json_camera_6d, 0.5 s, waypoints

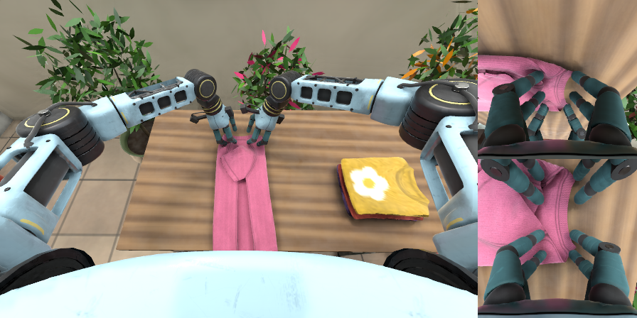R 55 -81 671, -31 50 81, 0 -85 52, 36, tips 19 -26 131, 19 26 131, -19 26 132, -19 -26 132. L -33 -85 671, 31 50 81, 0 -85 52, 40, tips 19 28 131, 19 -28 131, -19 -28 131, -19 28 131. Base. Head 0 60. Camera 567, 0 -49 -87
{"right": {"position": [0.055, -0.081, 0.671], "rotation": [-0.951, -0.162, -0.262, 0.002, -0.854, 0.521], "gripper": 0.036, "thumb": [0.019, -0.026, 0.131], "index": [0.019, 0.026, 0.131], "middle": [-0.019, 0.026, 0.132], "ring": [-0.019, -0.026, 0.132]}, "left": {"position": [-0.033, -0.085, 0.671], "rotation": [-0.951, 0.161, 0.265, 0.002, -0.851, 0.525], "gripper": 0.040, "thumb": [0.019, 0.028, 0.131], "index": [0.019, -0.028, 0.131], "middle": [-0.019, -0.028, 0.131], "ring": [-0.019, 0.028, 0.131]}, "base": [0.000, 0.000, 0.000], "head": [0.001, 1.051]}

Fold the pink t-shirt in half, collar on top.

{"right": {"position": [0.055, -0.078, 0.677], "rotation": [-0.951, -0.163, -0.261, 0.001, -0.849, 0.528], "gripper": 0.036, "thumb": [0.019, -0.026, 0.131], "index": [0.019, 0.026, 0.131], "middle": [-0.019, 0.027, 0.132], "ring": [-0.019, -0.026, 0.132]}, "left": {"position": [-0.033, -0.081, 0.678], "rotation": [-0.951, 0.163, 0.263, 0.000, -0.850, 0.527], "gripper": 0.040, "thumb": [0.019, 0.028, 0.131], "index": [0.019, -0.028, 0.131], "middle": [-0.019, -0.028, 0.131], "ring": [-0.019, 0.028, 0.131]}, "base": [0.000, 0.000, 0.000], "head": [0.000, 1.050]}
